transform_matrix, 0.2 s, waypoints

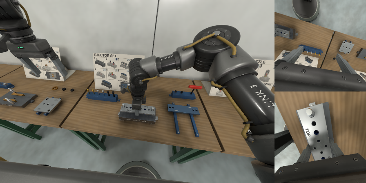R 449 32 91, 0 0 -100, 100 -5 0, 58. L 420 395 361, 0 0 -100, 0 100 0, 110. Base. Camera 132 7 577, 69 6 -72, 9 -100 0
right matrix: 0.050 0.999 0.000 0.449 0.999 -0.050 -0.002 0.032 -0.002 0.000 -1.000 0.091; gripper: 0.058
left matrix: -1.000 -0.001 -0.001 0.420 -0.001 1.000 -0.001 0.395 0.001 -0.001 -1.000 0.361; gripper: 0.110
base: 0.000 0.000 0.000

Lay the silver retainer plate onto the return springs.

right matrix: 0.052 0.999 0.000 0.448 0.999 -0.052 -0.002 0.032 -0.002 0.000 -1.000 0.093; gripper: 0.050
left matrix: -1.000 -0.001 0.000 0.419 -0.001 1.000 0.000 0.395 0.000 0.000 -1.000 0.362
